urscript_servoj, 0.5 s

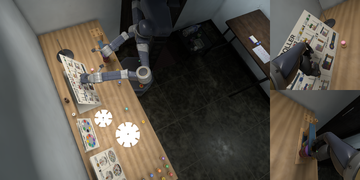R joints -81 65 61 42 -81 -114 129, 349 144 136, 1 -1 -100, 0 -100 1, 16, tips 15 31 124, 24 62 125, 6 62 126, -10 43 56, -22 42 51. L joints 83 89 -108 84 115 -40 -38, 481 421 174, -1 -2 -100, -91 42 0, 28, tips 16 -17 107, 16 -77 108, 7 -43 74, -10 -40 66, -21 -39 59. Torso joints 652. Base. Camera 304 948 1393, -14 -34 -93, -99 6 13
servoj([-1.4081, 1.1314, 1.0588, 0.7414, -1.4062, -1.9910, 2.2486]) # right
rq_move(212) # right
set_thumb([0.015, 0.031, 0.124]) # right
set_index([0.024, 0.062, 0.125]) # right
set_middle([0.006, 0.062, 0.126]) # right
set_ring([-0.010, 0.043, 0.056]) # right
set_little([-0.022, 0.042, 0.051]) # right
servoj([1.4422, 1.5612, -1.8839, 1.4623, 2.0106, -0.7058, -0.6548]) # left
rq_move(179) # left
set_thumb([0.016, -0.017, 0.107]) # left
set_index([0.016, -0.077, 0.108]) # left
set_middle([0.007, -0.043, 0.074]) # left
set_ring([-0.010, -0.040, 0.066]) # left
set_little([-0.021, -0.039, 0.059]) # left
set_torso([0.652])
set_base([0.000, 0.000, 0.0000])

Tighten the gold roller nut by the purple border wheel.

servoj([-1.5437, 1.0669, 1.0597, 0.9382, -1.4802, -1.8736, 1.8911]) # right
rq_move(198) # right
set_thumb([0.015, 0.028, 0.124]) # right
set_index([0.024, 0.066, 0.125]) # right
set_middle([0.006, 0.066, 0.126]) # right
set_little([-0.022, 0.042, 0.050]) # right
servoj([1.4427, 1.5596, -1.8851, 1.4626, 2.0096, -0.7043, -0.6552]) # left
rq_move(180) # left
set_index([0.016, -0.077, 0.107]) # left
set_little([-0.021, -0.039, 0.060]) # left
set_torso([0.653])
set_base([0.000, 0.000, -0.0001])
